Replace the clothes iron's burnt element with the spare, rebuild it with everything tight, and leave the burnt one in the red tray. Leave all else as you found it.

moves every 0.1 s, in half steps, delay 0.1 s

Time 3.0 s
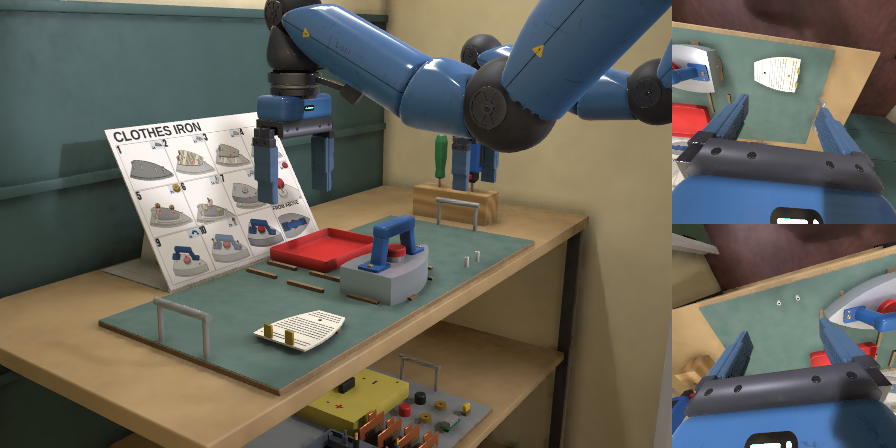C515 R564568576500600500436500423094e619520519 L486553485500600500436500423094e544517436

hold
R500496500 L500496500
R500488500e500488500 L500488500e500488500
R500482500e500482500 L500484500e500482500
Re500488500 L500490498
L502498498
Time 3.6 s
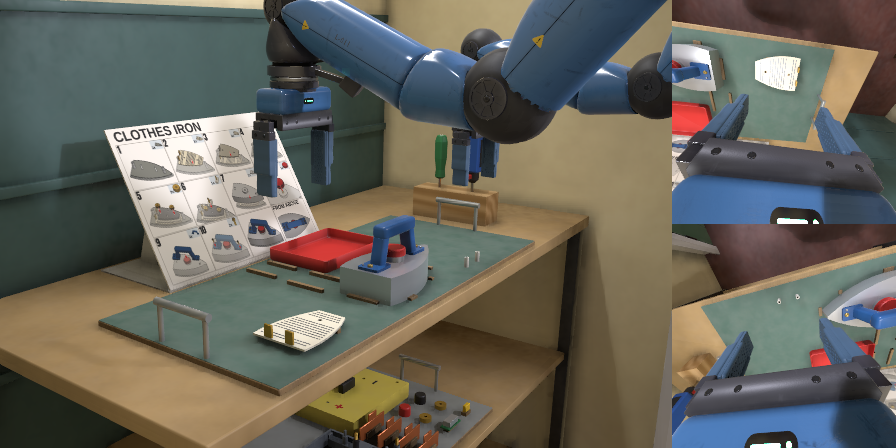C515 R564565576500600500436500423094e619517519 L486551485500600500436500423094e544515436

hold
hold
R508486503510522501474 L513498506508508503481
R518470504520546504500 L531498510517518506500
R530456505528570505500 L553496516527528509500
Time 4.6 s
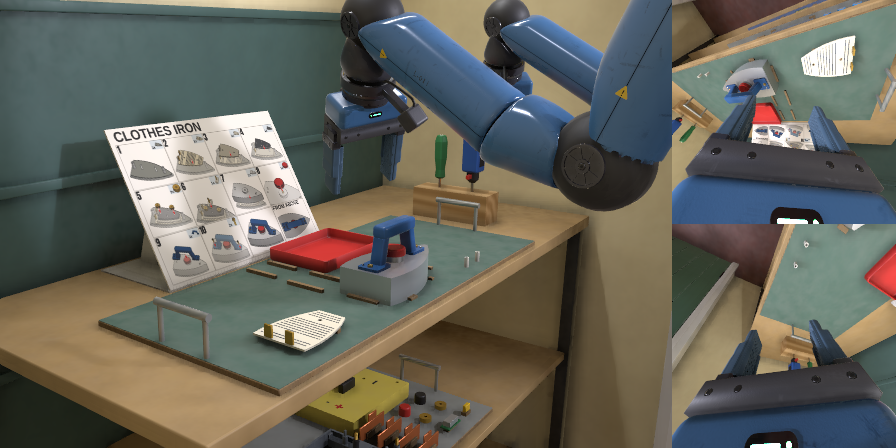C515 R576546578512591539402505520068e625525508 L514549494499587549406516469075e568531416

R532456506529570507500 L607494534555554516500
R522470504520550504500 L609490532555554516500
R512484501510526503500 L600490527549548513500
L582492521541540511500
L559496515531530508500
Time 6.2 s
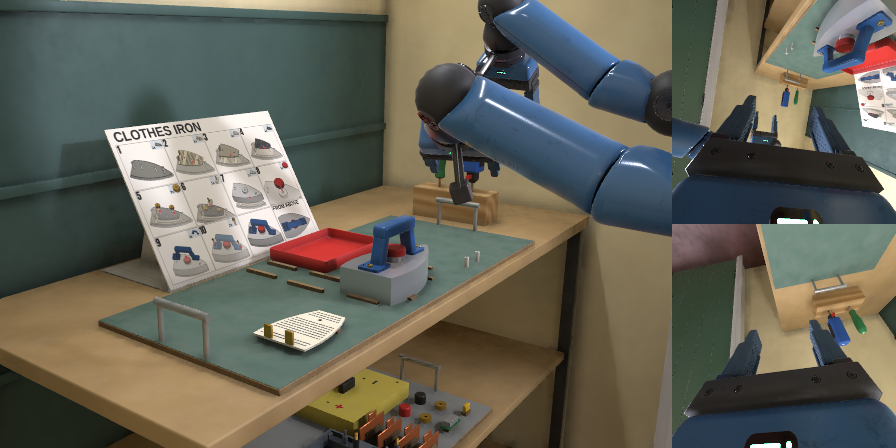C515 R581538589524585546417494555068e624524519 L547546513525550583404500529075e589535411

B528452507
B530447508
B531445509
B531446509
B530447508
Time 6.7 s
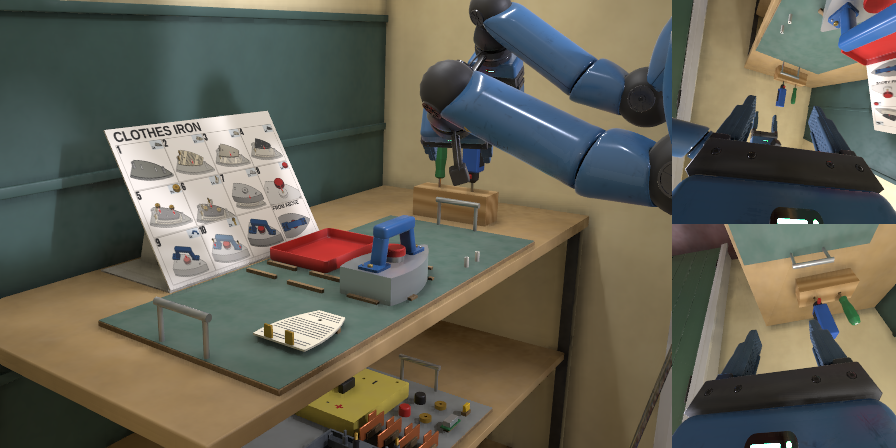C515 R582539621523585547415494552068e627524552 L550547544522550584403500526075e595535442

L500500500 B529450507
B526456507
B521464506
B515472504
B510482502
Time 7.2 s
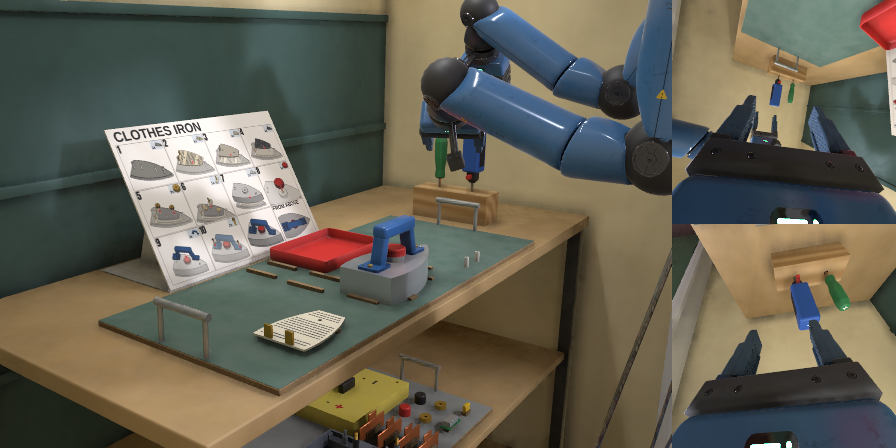C515 R582540647522586547414495550068e628524577 L552547569521550584403500524075e599535467

hold
hold
hold
hold
hold
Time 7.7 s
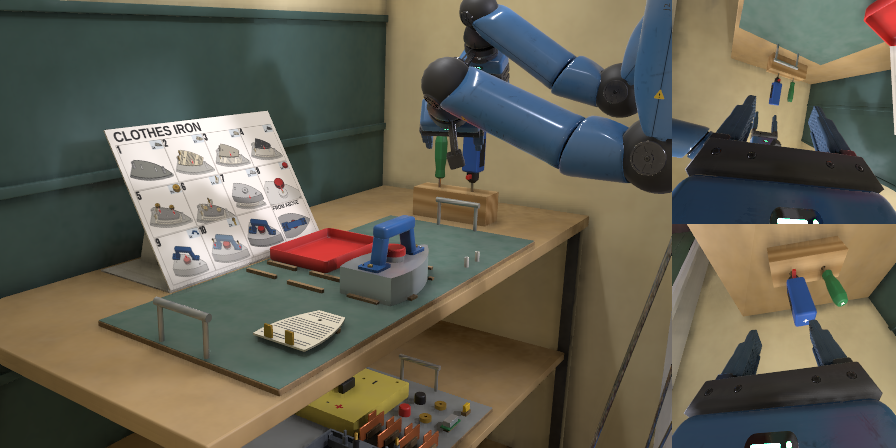C515 R582538647522585547414494550068e628524579 L552547568520550584403500523075e599535468

hold
hold
hold
hold
R491502505498502498500
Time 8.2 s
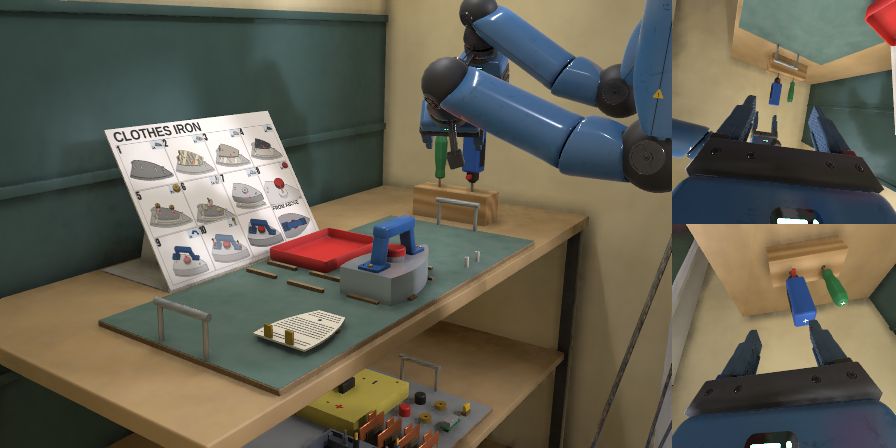C515 R582539648522585547414494550068e628524579 L552547569520550584403500523075e599535469

R482508516496506498500
R473514529496508498500
R468516535494510495500
R473514527494508495500
R480510516498506498500
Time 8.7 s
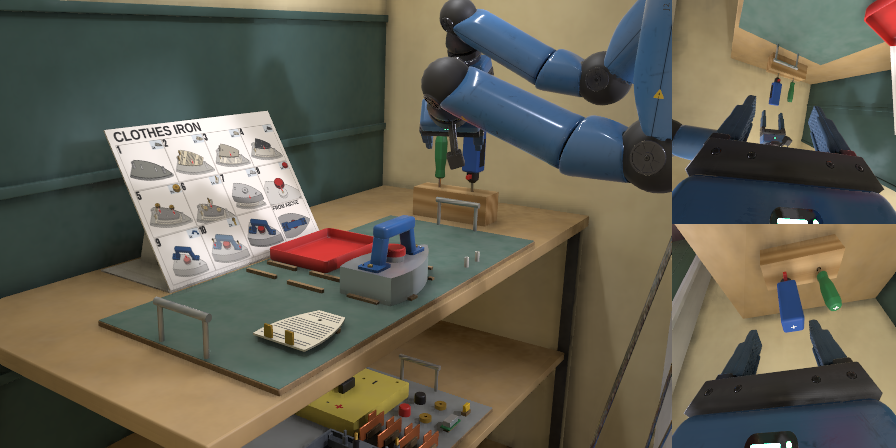C515 R575543654529586541418500557068e620517586 L552547570520550584403500523075e599535469

R491504505
hold
hold
hold
hold
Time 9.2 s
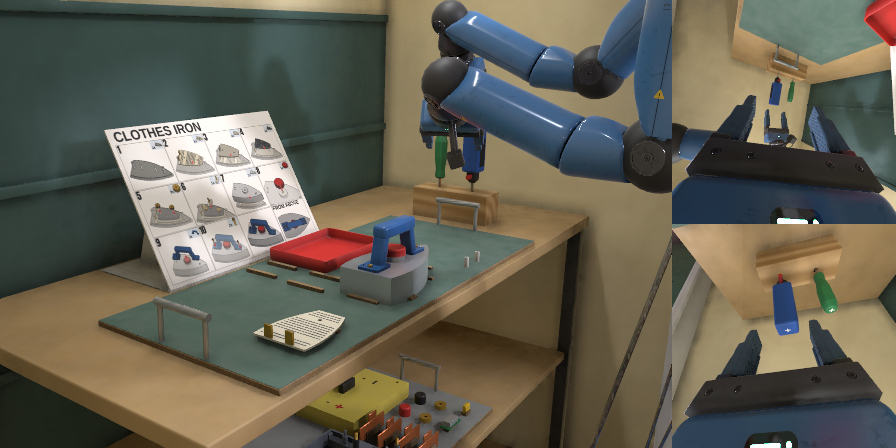C515 R574543655529586541418500558068e619516586 L552547569520550584403500523075e599535469

hold
R498500502
hold
hold
hold
R503510506
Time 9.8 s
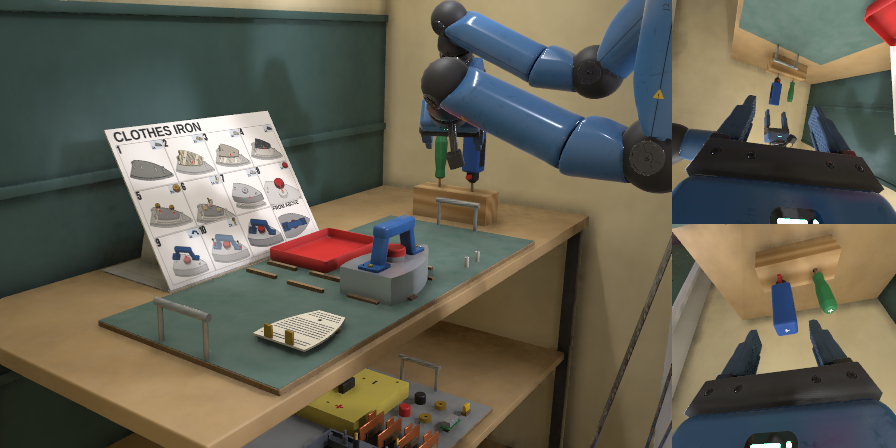C515 R574543655529586541418500558068e619516587 L552547569520550584403500523075e599535469

R509524513
R514540520498500500500
R515552526
R519558528
R521558528
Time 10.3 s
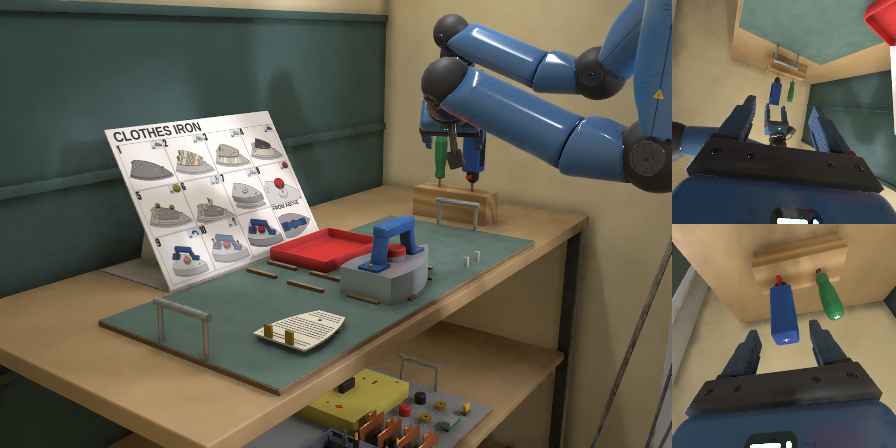C515 R577553660529587540418501558068e622517588 L552547569520550584403500523075e599535469

R519554526
R517548524
R512536519
R509522513
hold
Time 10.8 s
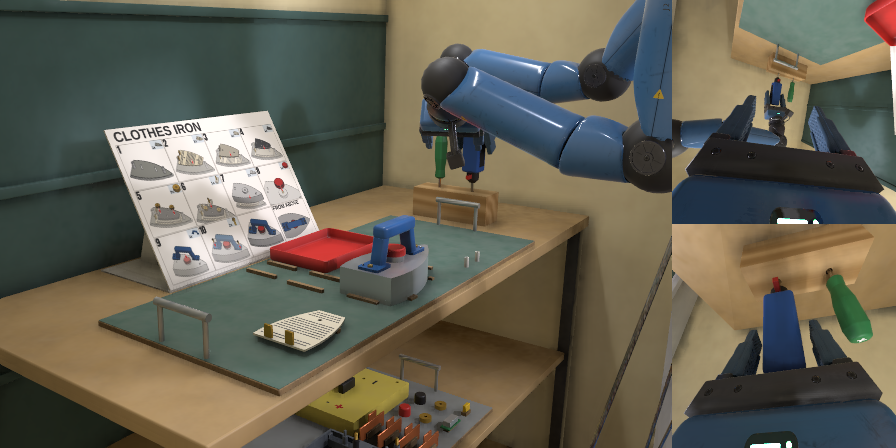C515 R581566667529587540418501558068e624517590 L552547569520550584403500523075e599535469

R502502500
R500500500500500502460
R500500500500500502460
R500498500500500500460
hold
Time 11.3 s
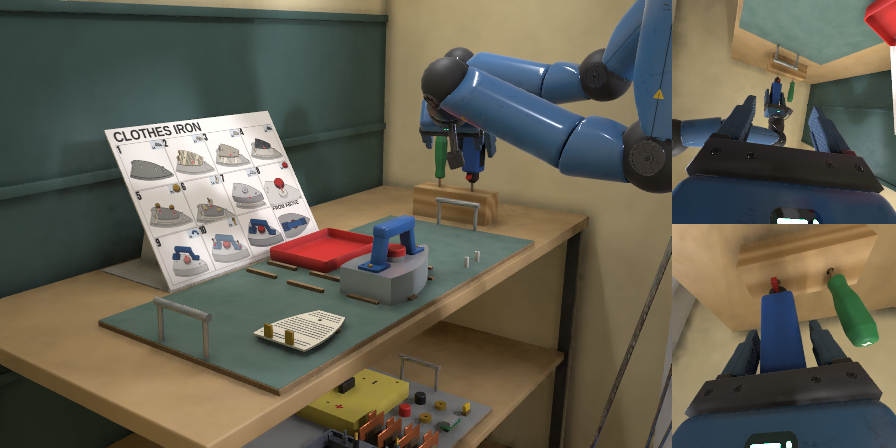C515 R582567667529587540418500558068e624518590 L552547569520550584403500523075e599535469

hold
R500500498500500500460
R500500498500500500460
R500500500500500500490
R500498500500500500490
R500486500500500500490
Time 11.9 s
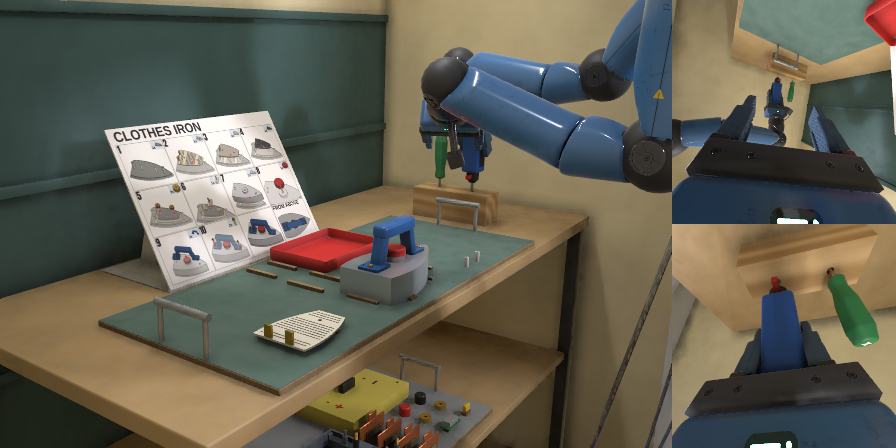C515 R582567667529587540418500558046e624518590 L552547569520550584403500523075e599535469

R500472500
R500464500
R500462498
R500474498
hold
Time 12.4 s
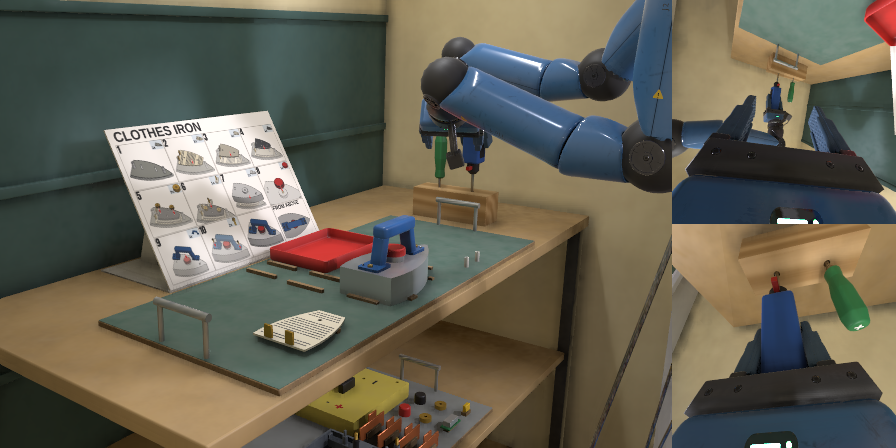C515 R582560667529587540418500558046e624517590 L552547569520550584403500523075e599535469

hold
hold
hold
R502496498
hold
hold
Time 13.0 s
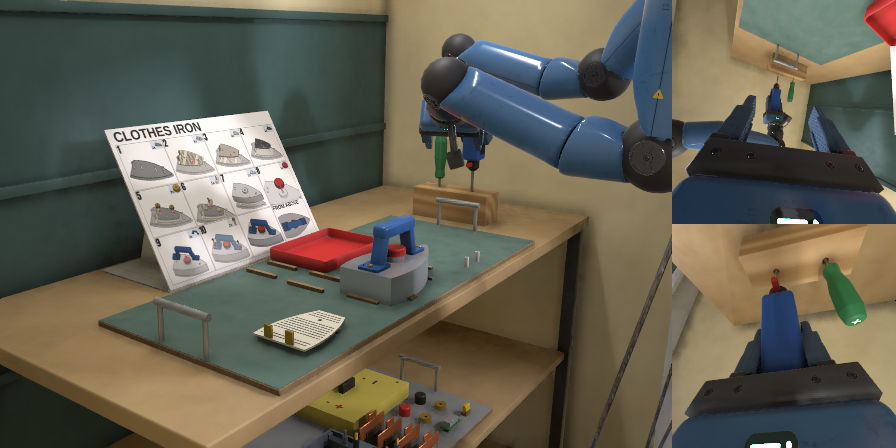C515 R582560667529587540418500558046e624517590 L552547569520550584403500523075e599535469

hold
R500480498
R498462498
R498452498
R498450496
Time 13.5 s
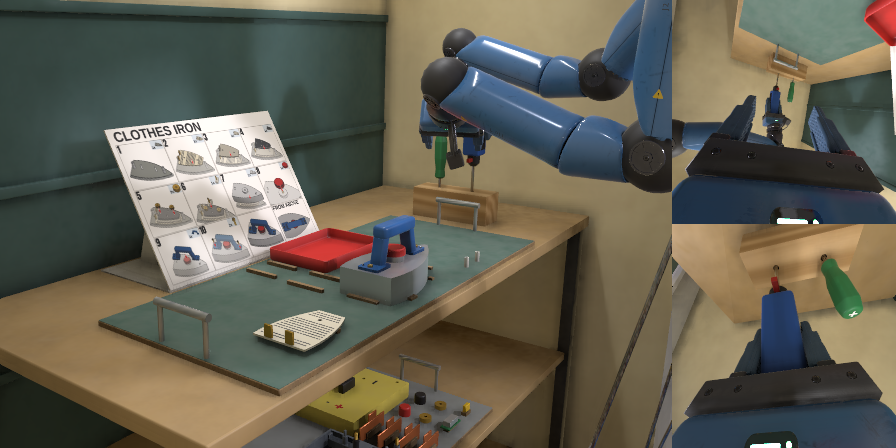C515 R582555667529587540418500558046e623517591 L552547569520550584403500523075e599535469

R495444491
R490440483
R476454461
R464472442500498500500
R463484434500490500500
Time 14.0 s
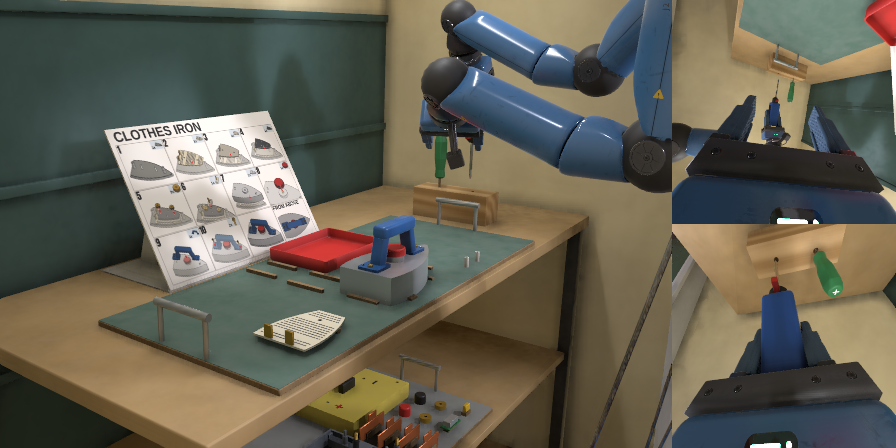C515 R578542661528587540418500557046e620516589 L552547570520550584403500523075e599535469

R467492432500478500500
R473496433500460500500
R477496433500442500500
R480496429500434500500
R480496423500434500500
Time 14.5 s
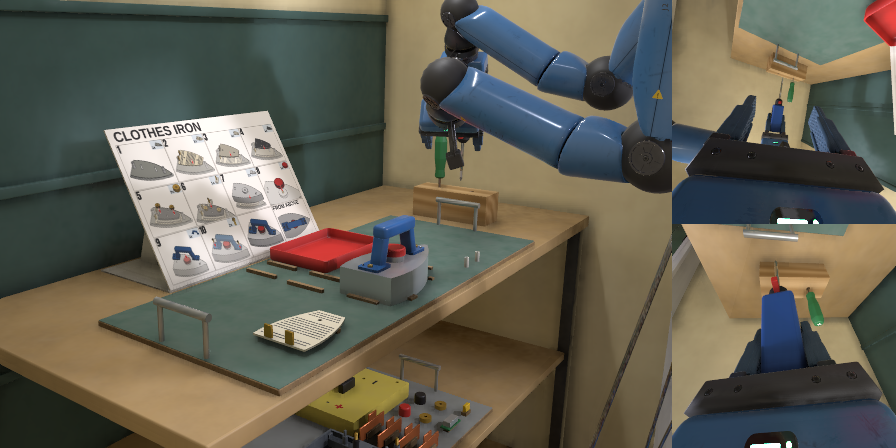C515 R569540642512587548403500524046e626524576 L552547569521550584403500523075e599535469

R479494417500434500500
R477494417500434500500
R477494417500434500500
R477494417500434500500
R477496415498434500500 L502498500
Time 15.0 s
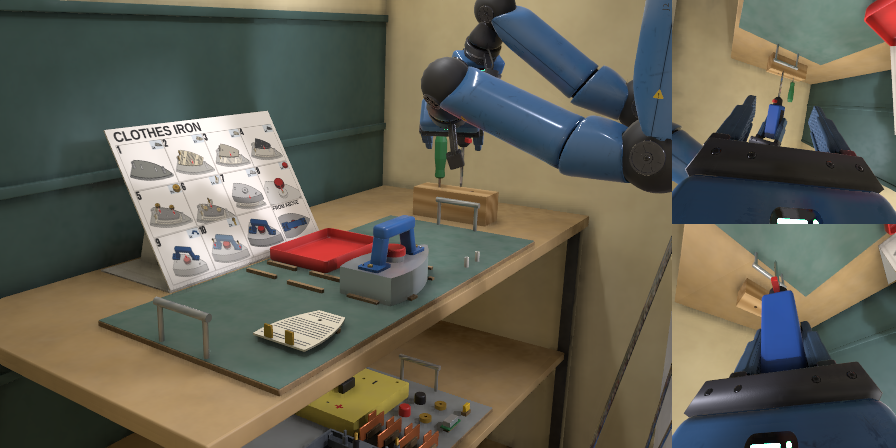C515 R563539619481587546408500461046e638530565 L552547569521550584403500524075e599535469

R478498413498434500500 L504498500
R476500411500434500500
R476500411500434500500
R477498415500438500500
R479498421498442500500 L500498500
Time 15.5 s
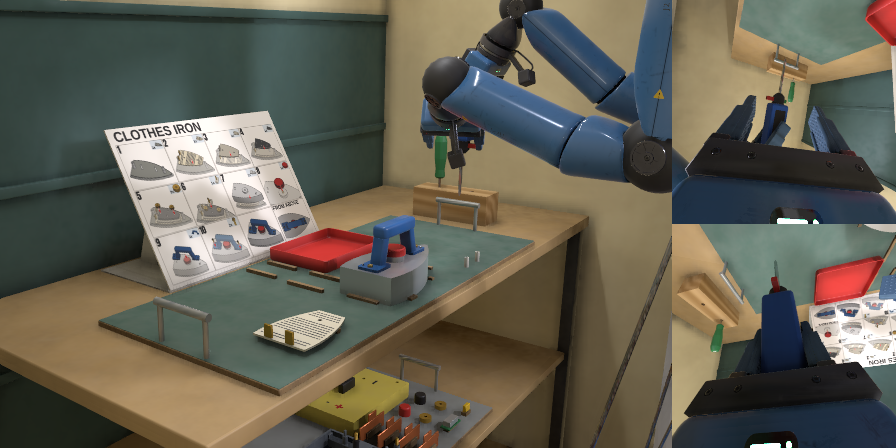C515 R557539598459587528444500417046e644532561 L552547569520550584403500523075e599535468

R483498438498454500500
R491496459500470500500
R496498481500486500500
R499498494
hold
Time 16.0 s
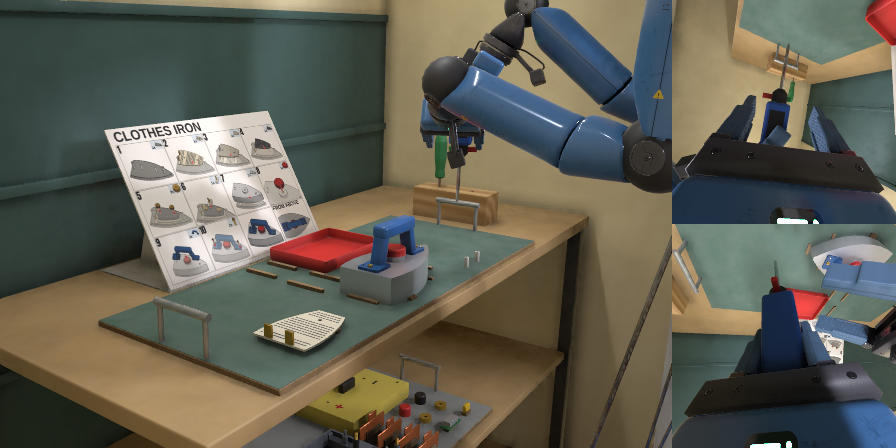C515 R553539583452587512477500403046e645533559 L552546570520550584403500523075e599535469

hold
hold
B505500500
B514500500
B522500500
B526500500
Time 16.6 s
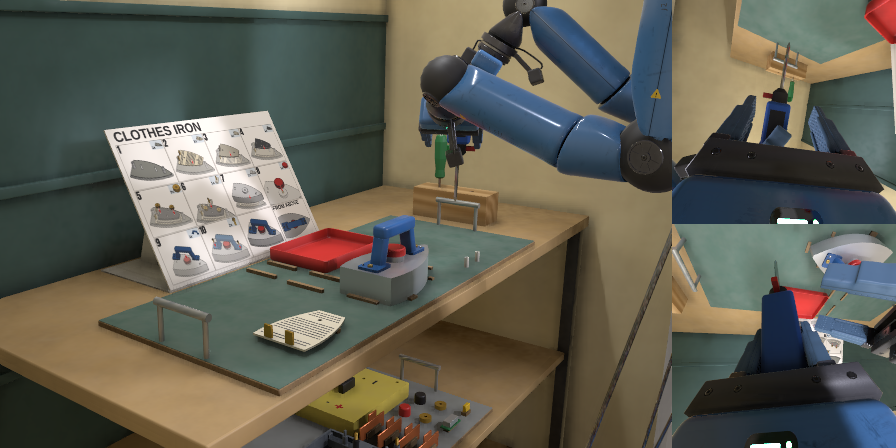C515 R551538585451587512477500403046e641533563 L550546571520550584403500523075e595535472

B526500500
B523500501
B515500501
hold
hold
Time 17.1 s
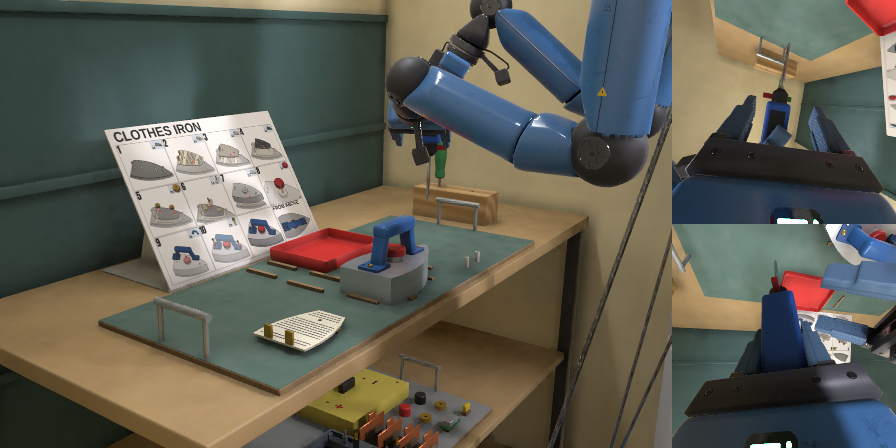C515 R540539593452587511477500403046e633533568 L539547579521550584403501523075e587535478

hold
hold
hold
hold
hold
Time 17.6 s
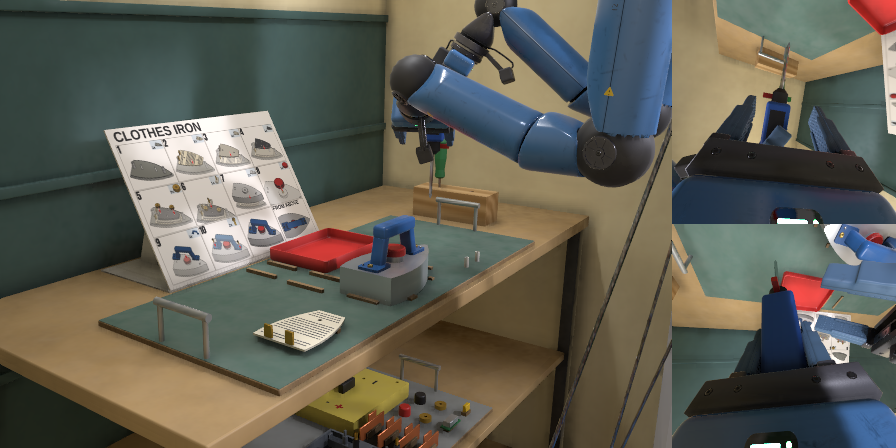C515 R541539592452587512477500403046e633533568 L540546578520550584403500523075e587535477

hold
hold
L509504505
L514512518
L519522530
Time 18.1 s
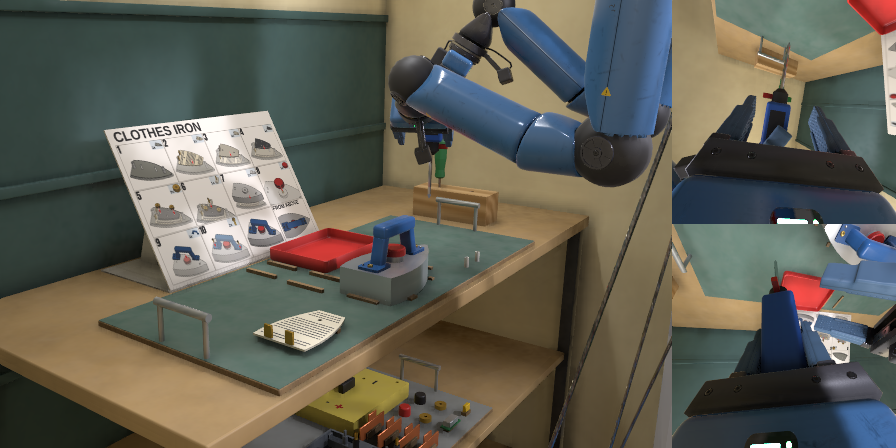C515 R541538592452587512477500403046e633533568 L541547579520550584403500523075e587535477

L522528537
L520528540
L515526542
L512522538
L507516529
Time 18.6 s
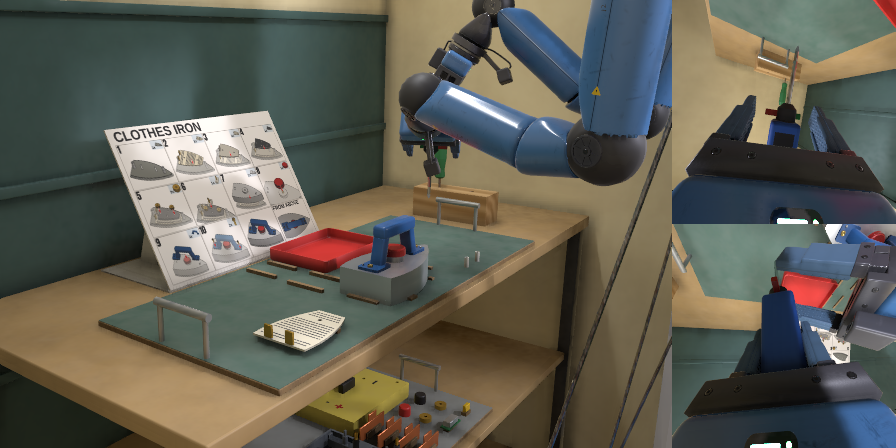C515 R541539592452587512477500403046e633533568 L546554589520550584403500523075e586535479

L496506518
L487500507
L486500502
L484500502
L483498504
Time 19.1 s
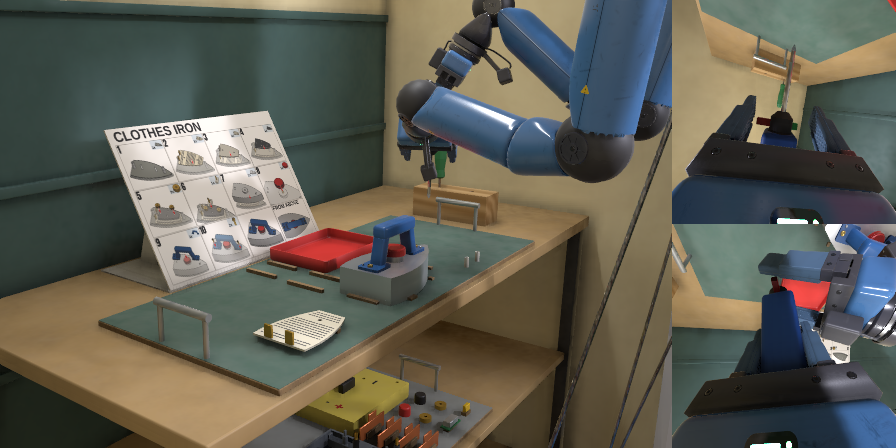C515 R541539592452587512477500403046e633533568 L544556594520550584403500523075e583534483

L486500502
hold
L498498498
L506488485
L510480467
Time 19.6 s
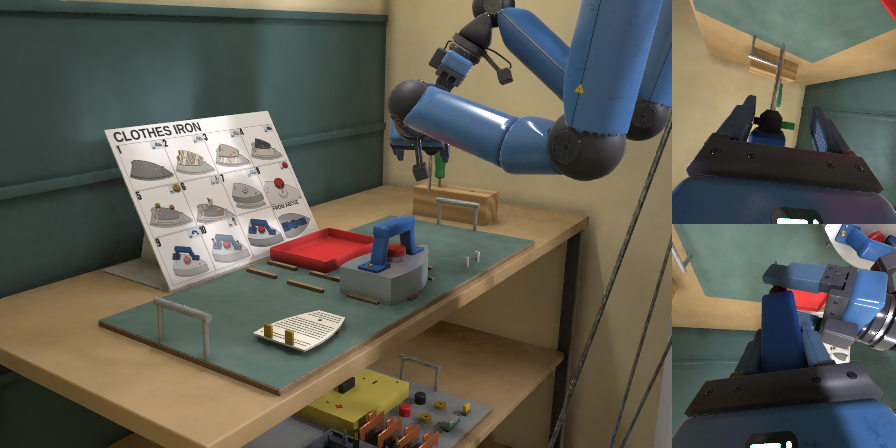C515 R541539592452587512477500403046e633533568 L542556594520550584403500523075e582534483

L502472446
L489466432
L470476424498500502500
L455490420496500502500
L440502421494500501500
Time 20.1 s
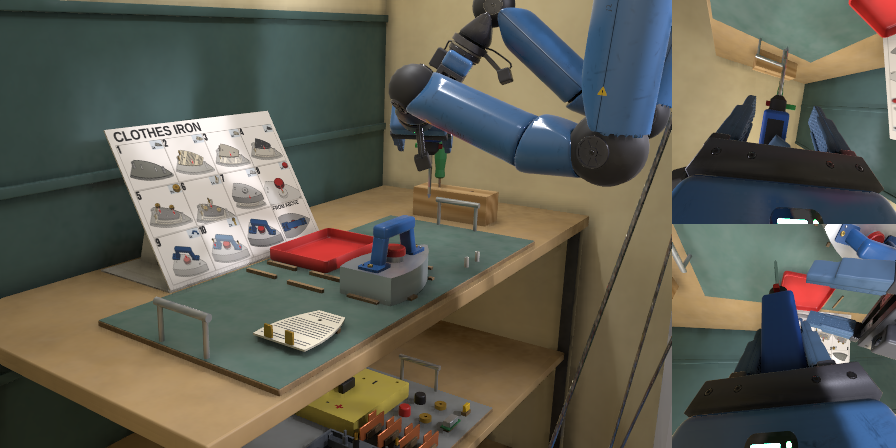C515 R541538592452587512477500403046e633533568 L538549577520551584403500523075e587535477

R500498498 L432510422494500501500
R498500484500498500500 L430514424494500501500
R496504465 L430514424492500501500
R491508439500496500500 L432514424492500501500
R487512416500492500500 L434514424492500503500
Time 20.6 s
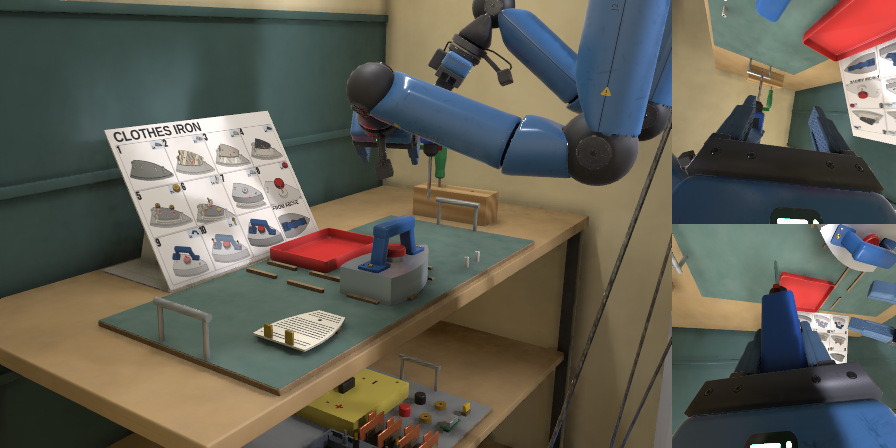C515 R540540587452587511478500402046e634533566 L519552556519556581403500523075e580534479

R483514401500492502500 L432516420492500503500
R481518399500492502500 L433520418490500501480
R480520411500492500500 L438524421484498502500
R478520431 L442528423477496504500
R479520453498498500500 L444532421471494505500
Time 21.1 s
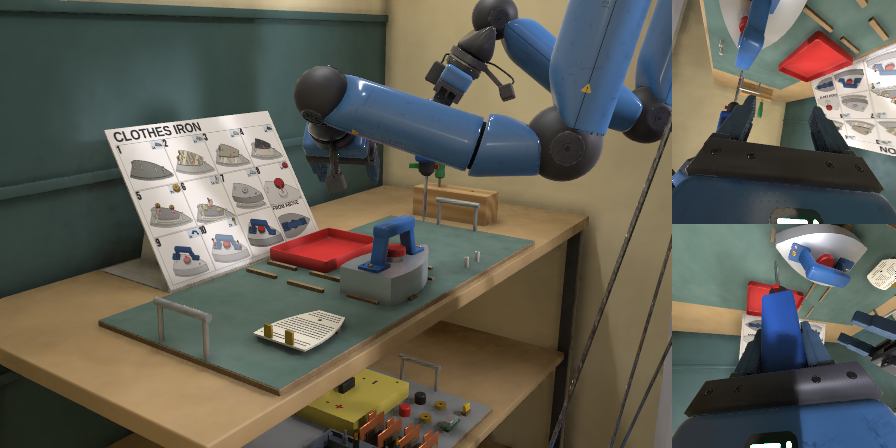C515 R534545562450586508485501401046e633533562 L502558534517565574402500522075e569533479

R485514472 L447534418467492506500
R493506487 L447536414465490506500
L445538413467492506500
L450534422469494505500
L457526435473494505500
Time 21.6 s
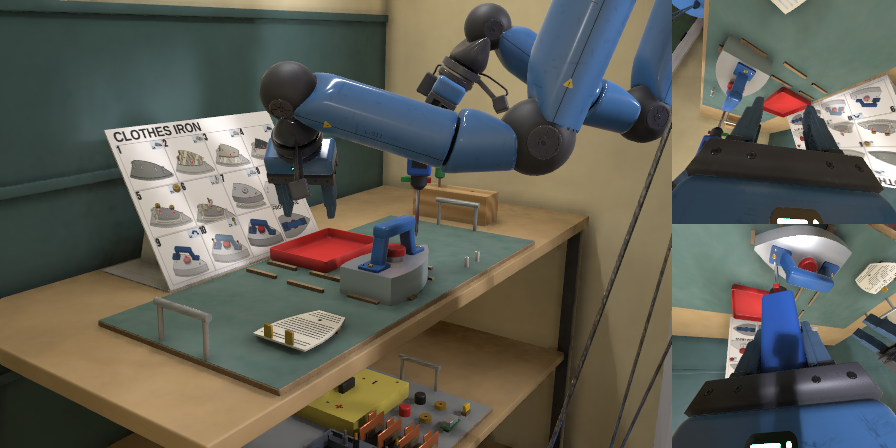C515 R532548556450587507485500401046e632533561 L487568511508584553401501514055e560530477

L469518454481494504500
L483512470488496503500
L492506485
hold
hold
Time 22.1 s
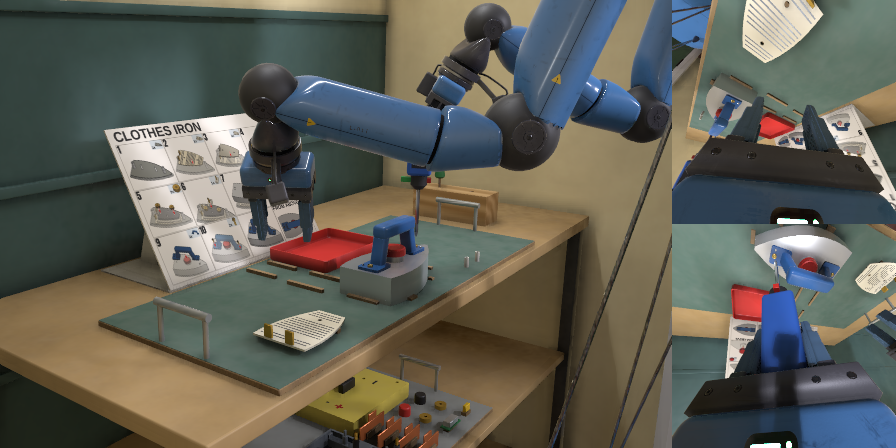C515 R532548556450587507485500401046e632533561 L481571502505590543401500511055e557529476

hold
R500504500
R502510502
R502514502
R502514502500500502500
R502516500
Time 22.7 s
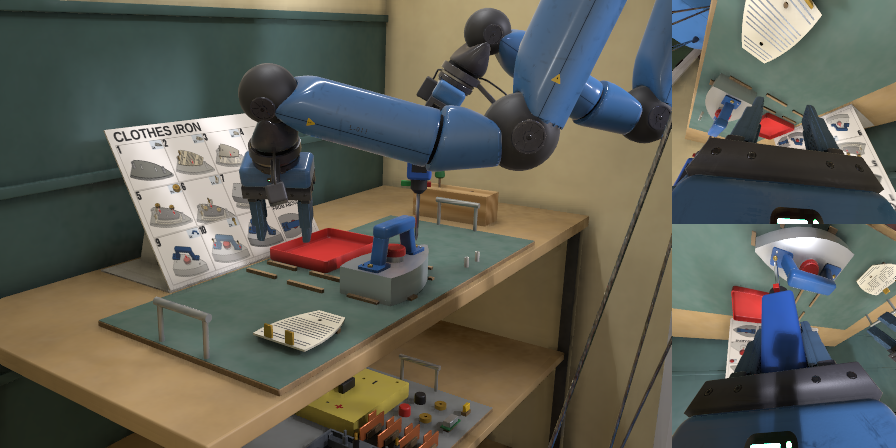C515 R532551557450587507485500401046e634533561 L481571502505590543401500511055e558529476

R502516500
R502518500
R500524500
R500526502
hold
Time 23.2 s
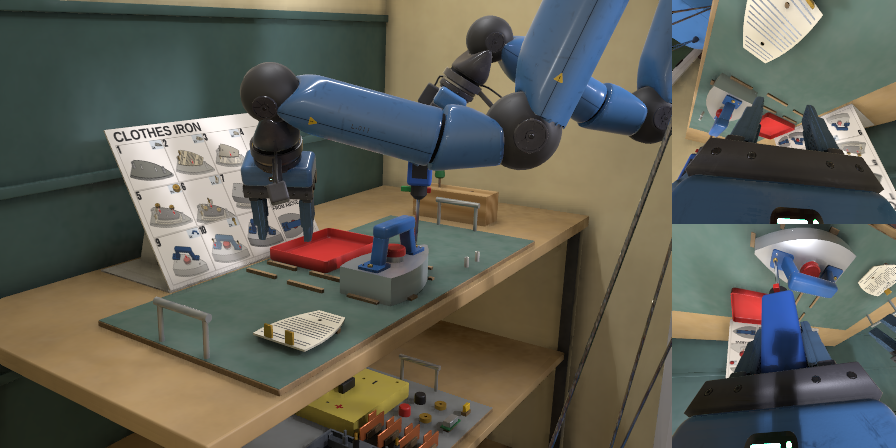C515 R532552557449586508485500401046e635533561 L482571502504590543401500511055e558529476

hold
hold
hold
hold
hold
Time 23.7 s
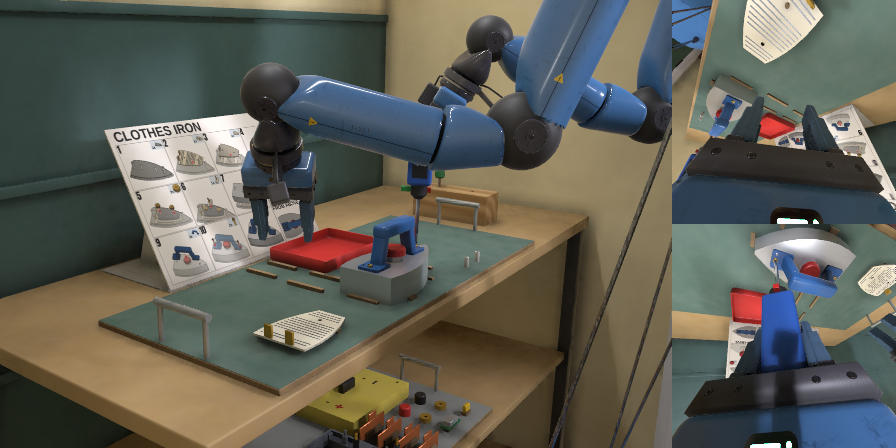C515 R532552557449586507485500401046e634533561 L481571502504590543401500511055e558529476

hold
hold
hold
R498530502
hold
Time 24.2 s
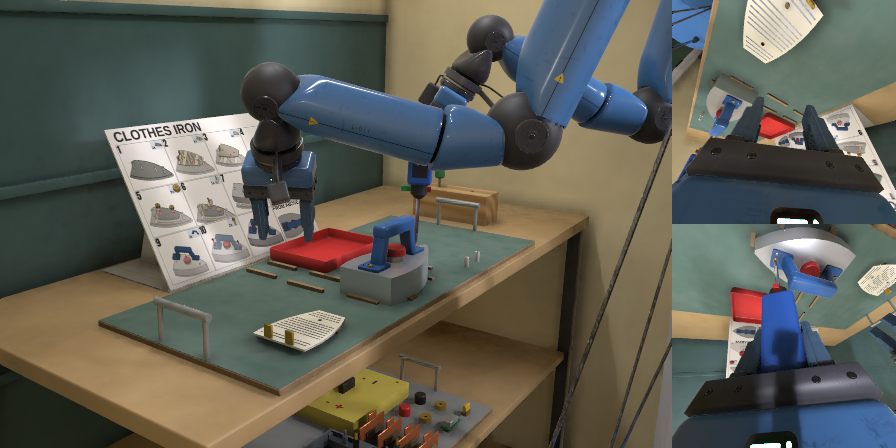C515 R532552557449586507485500401046e634533561 L481571502504590543401500511055e558529476

hold
hold
hold
hold
hold
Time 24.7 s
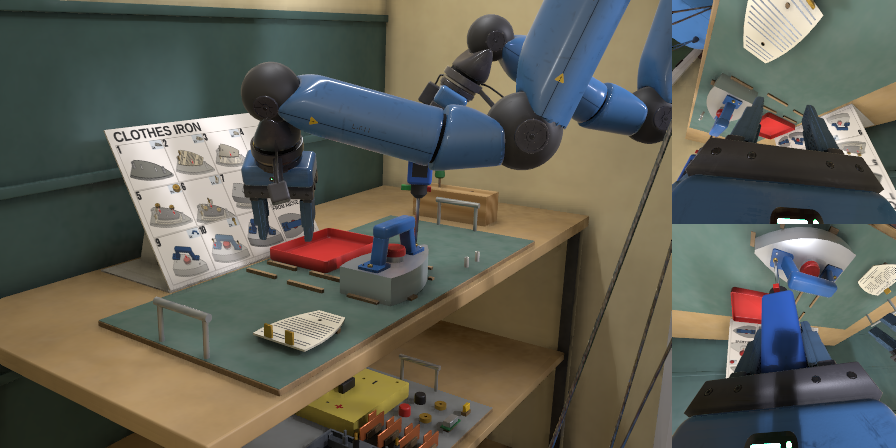C515 R532552557449586507485500401046e634533561 L482571502504590543401500511055e558529476

R496532502
R496532502
hold
hold
hold
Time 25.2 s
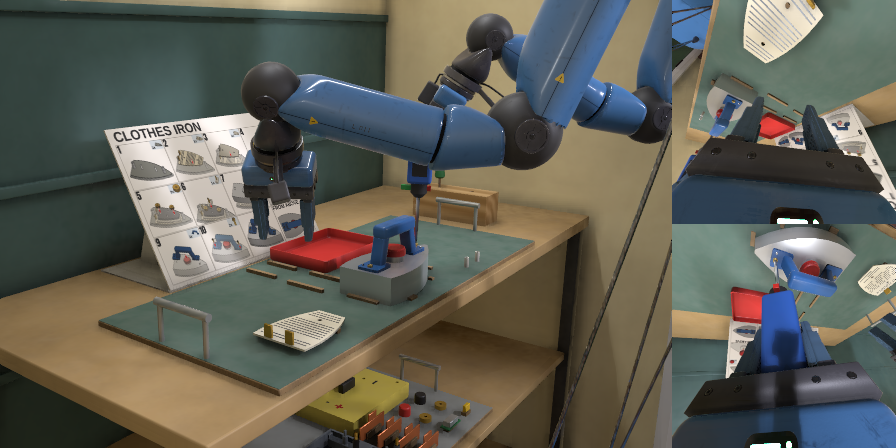C515 R532551557449586507485500401046e634533561 L482571502504590543401500511055e558529476

hold
hold
hold
hold
hold
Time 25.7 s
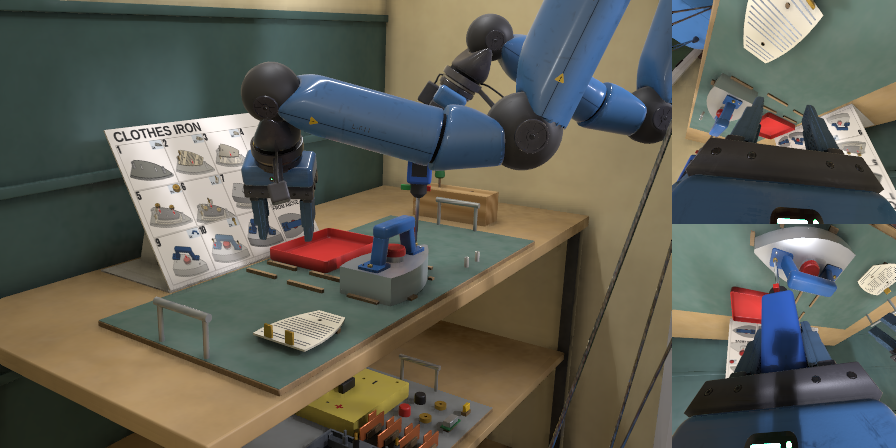C515 R532552556449586507485500401046e634533561 L482571502504590543401500511055e558529476

hold
hold
R498530502
R498528502
hold
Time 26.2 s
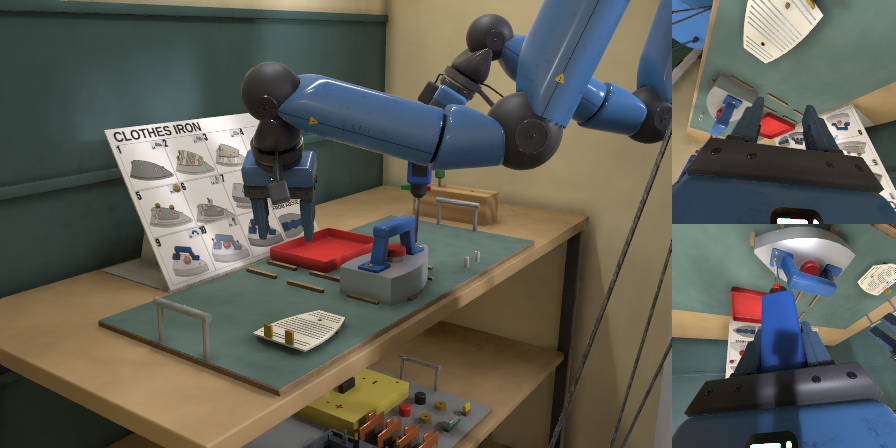C515 R532552556449586508485500401046e634533561 L481571502504590543401500511055e558529476

hold
R500526502
hold
hold
R498526502
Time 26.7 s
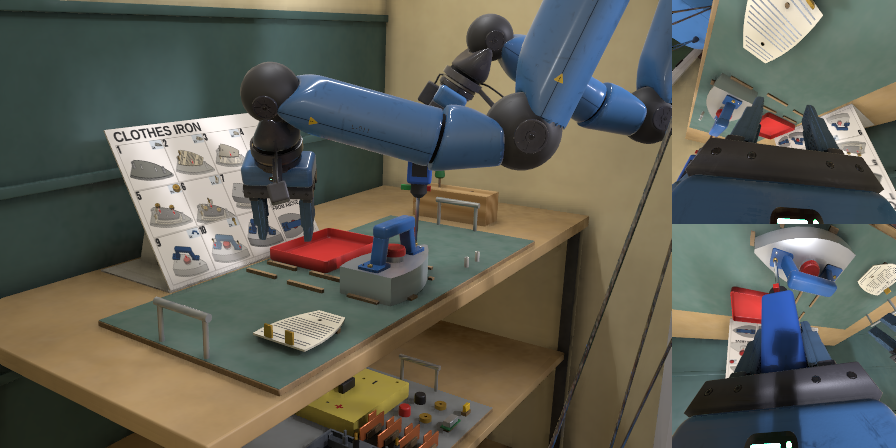C515 R532552557449586507485500401046e634533561 L481571502504590543401500511055e558529476

hold
hold
hold
hold
R498512502
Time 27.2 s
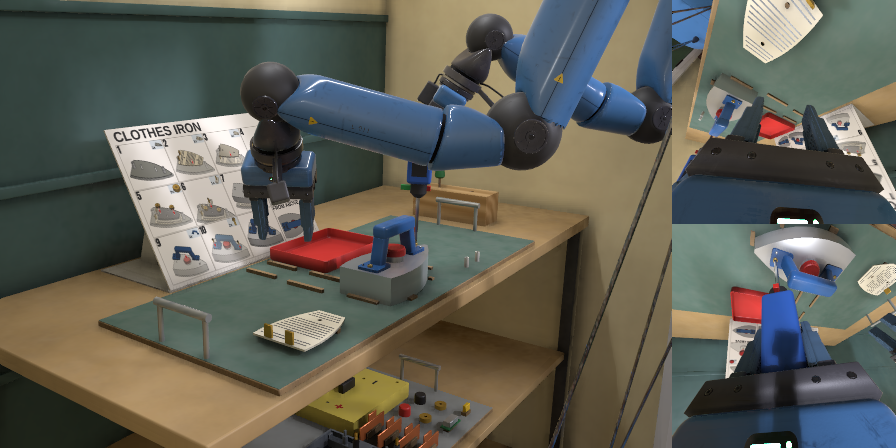C515 R532552556449586507485500401046e634533561 L481571502504590543401500511055e558529476

R498498502
R500476502
R500452500
R502430498 L502498498
R502422498
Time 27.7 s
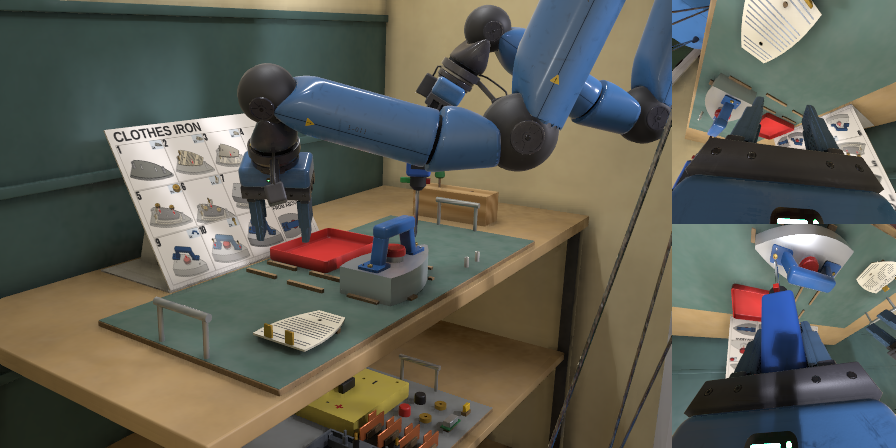C515 R531545557450586507485500401046e630532561 L481571502505590542401500511055e557530476

R495432491500498500500
R486450482500492500500
R476470465500482500500
R467486450500470500500
R462494441500466500500
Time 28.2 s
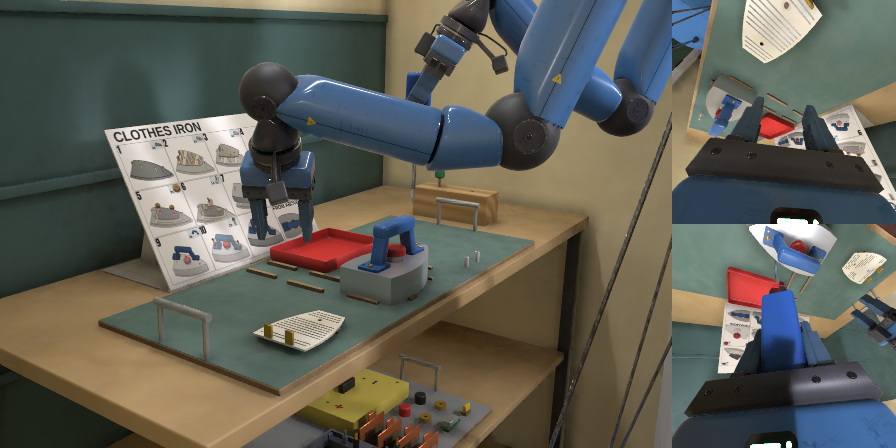C515 R527531551449586502496500400046e619529558 L481571502505590543401500511055e558529476

R461494437500464500500
R461496433500464500500
R459498433500466502500
R459500437500466502500
R462504445500468500500
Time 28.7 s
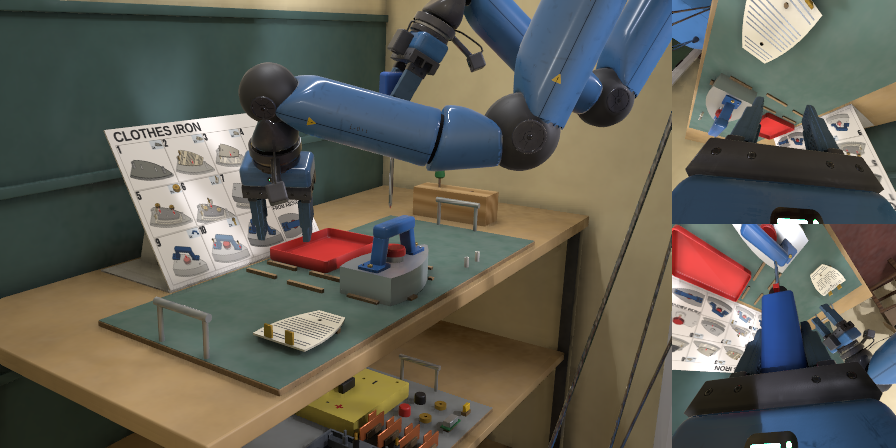C515 R516531533451586486529500404046e609524555 L481571502505590543401500511055e558529476

R474524461500476500500
R486546478500486500500
R495560491
R500564500
R502552502
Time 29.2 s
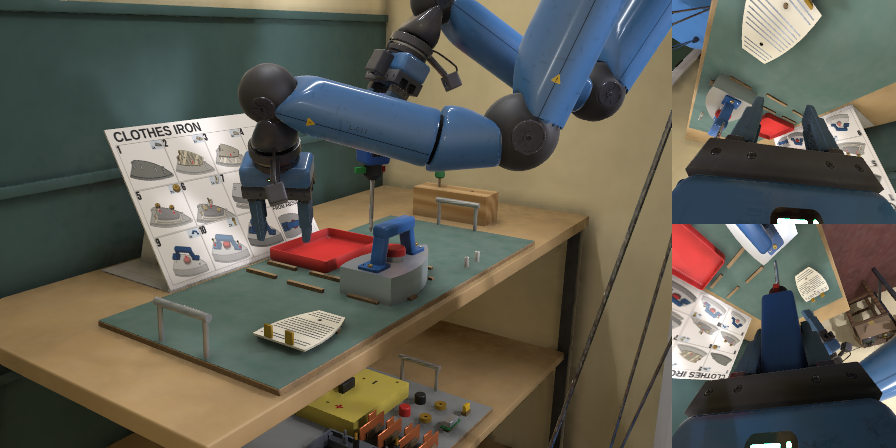C515 R510542526455586478544500410046e609524554 L481571502505590543401500511055e558529476

R502534502
R500514500
R502504500
hold
hold
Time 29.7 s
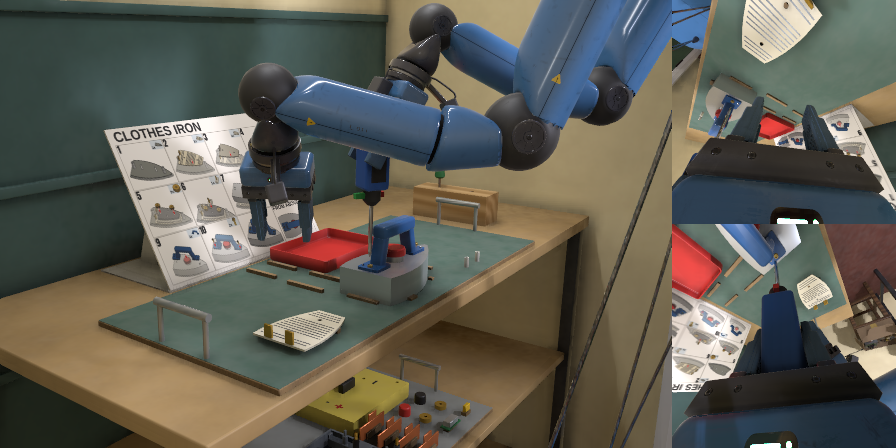C515 R510549526454586479543500410046e611525554 L481571502505590543401500511055e558529476

R502502498
R502508496
R502512496
R502512498
R502514500
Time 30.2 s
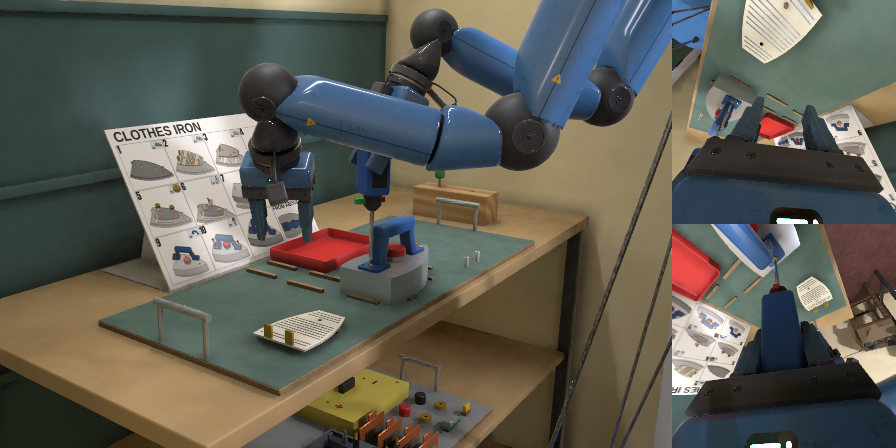C515 R510551525455586479543500410046e612525554 L481571502505590543401500511055e558529476

R502514500
R502516500
R500522500
R500524500
hold
